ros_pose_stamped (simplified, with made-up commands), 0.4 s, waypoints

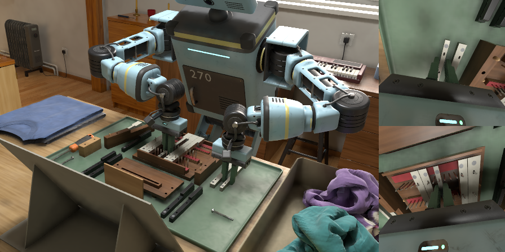R 417 12 49, 0 -1 -100, 1 -100 1, 8. L 413 239 20, 0 0 -100, 0 -100 0, 15. Base. Camera 1267 585 649, -77 -45 -44, -53 85 5
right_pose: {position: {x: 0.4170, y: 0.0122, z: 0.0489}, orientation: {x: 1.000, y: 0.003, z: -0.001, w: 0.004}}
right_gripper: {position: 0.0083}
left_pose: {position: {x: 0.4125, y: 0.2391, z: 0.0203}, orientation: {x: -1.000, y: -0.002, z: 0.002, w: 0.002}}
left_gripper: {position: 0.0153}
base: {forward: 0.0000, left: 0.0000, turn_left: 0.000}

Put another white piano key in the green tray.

right_pose: {position: {x: 0.4172, y: 0.0107, z: 0.0779}, orientation: {x: 1.000, y: 0.006, z: -0.002, w: 0.002}}
right_gripper: {position: 0.0003}
left_pose: {position: {x: 0.4106, y: 0.2360, z: 0.0562}, orientation: {x: -1.000, y: 0.003, z: 0.002, w: -0.001}}
base: {forward: -0.0004, left: -0.0002, turn_left: 0.000}
